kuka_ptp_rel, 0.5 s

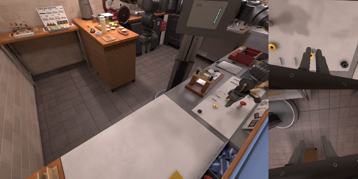R joints 112 53 -112 124 -79 9 96, 432 -350 1182, 0 0 -100, 89 -45 0, 42. L joints 77 33 -105 79 -66 -7 1, 548 293 955, 0 0 -100, 70 -72 0, 14. Torso joints 936. Base. Camera 1214 -164 1580, -66 -24 -71, -34 94 0

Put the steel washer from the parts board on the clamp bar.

R: PTP_REL {A1 0.75, A2 0.03, A3 0.24, A4 0.14, A5 -0.45, A6 0.79, A7 0.10}
L: PTP_REL {A1 12.06, A2 0.47, A3 -3.50, A4 25.22, A5 -4.97, A6 1.82, A7 24.02}
L: GRIP(0.3)
SET_torso({t1 -5.5})
